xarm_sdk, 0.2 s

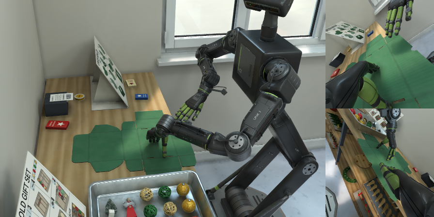R 276 -111 830, 7 3 -100, 85 52 7, 28, tips 56 104 74, 26 140 101, 4 153 102, -17 145 97, -39 121 88. L 478 62 815, 1 -3 -100, -12 99 -3, 96, tips 16 11 123, 21 -106 124, 4 -106 125, -13 -107 122, -28 -104 102. Base. Camera 737 1356 1791, -17 -84 -51, -98 19 2
right.set_servo_cartesian([276.4, -110.6, 830.1, 175.8, 0.3, 121.1])
right.set_gripper_position(251)
right.move_thumb(55.7, 103.6, 74.2)
right.move_index(26.5, 140.5, 100.8)
right.move_middle(4.3, 153.5, 101.6)
right.move_ring(-17.4, 144.7, 97.1)
right.move_little(-39.3, 120.6, 88.2)
left.set_servo_cartesian([478.5, 62.0, 815.4, -178.4, 0.7, -173.0])
left.set_gripper_position(850)
left.move_thumb(15.6, 10.8, 122.7)
left.move_index(21.1, -105.7, 124.2)
left.move_middle(4.3, -106.4, 125.5)
left.move_ring(-12.6, -106.9, 121.5)
left.move_little(-28.1, -104.4, 102.2)
base.move(0.0, 0.0, 0.0)

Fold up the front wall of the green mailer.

right.set_servo_cartesian([261.7, -109.5, 822.2, 176.4, 0.0, 121.1])
right.set_gripper_position(254)
right.move_thumb(55.9, 103.7, 73.7)
right.move_index(26.9, 143.3, 97.0)
right.move_middle(4.3, 152.8, 101.7)
right.move_ring(-17.1, 144.4, 97.8)
right.move_little(-39.7, 122.3, 85.2)
left.set_servo_cartesian([476.9, 64.6, 808.9, -179.8, 0.2, -173.1])
left.set_gripper_position(767)
left.move_thumb(15.6, 7.8, 123.7)
left.move_middle(5.0, -98.9, 127.3)
base.move(0.0, -0.3, 0.0)
